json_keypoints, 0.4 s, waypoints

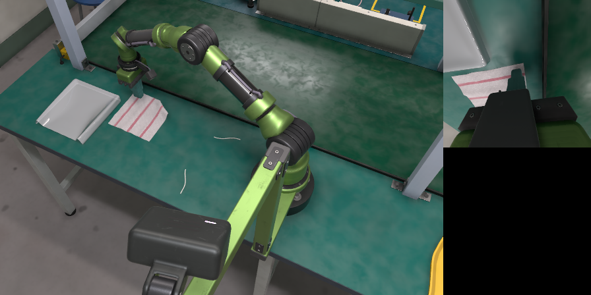R 550 -118 764, 0 0 -100, 0 -100 0, 0. Camera -121 571 1716, 28 -52 -81, -89 -45 -1
{"arm": {"points": [549.9, -118.8, 883.6, 549.6, -108.4, 763.7, 549.6, -128.4, 763.6]}}

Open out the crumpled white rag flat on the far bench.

{"arm": {"points": [541.3, -92.4, 921.9, 541.6, -81.8, 802.0, 540.7, -102.1, 801.9]}}
